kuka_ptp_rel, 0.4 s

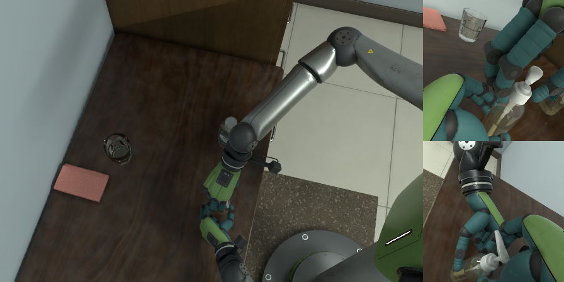R joints 78 20 -103 88 95 -38 -27, 490 66 115, 1 -1 -100, 4 100 -1, 36, tips 15 21 124, 23 72 125, 6 72 126, -10 40 66, -21 39 59. L joints 5 33 -35 96 68 -18 30, 489 69 49, 7 -88 -48, -100 -8 -1, 28, tips 17 -24 124, 24 -67 126, 7 -68 125, -10 -43 56, -22 -42 51. Camera 373 413 1338, 17 -36 -92, -88 -47 2

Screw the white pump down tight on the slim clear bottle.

R: PTP_REL {A1 0.03, A2 -0.01, A3 0.04, A4 0.00, A5 0.02, A6 -0.05, A7 0.00}
R: GRIP(36.1)
L: GRIP(13.6)
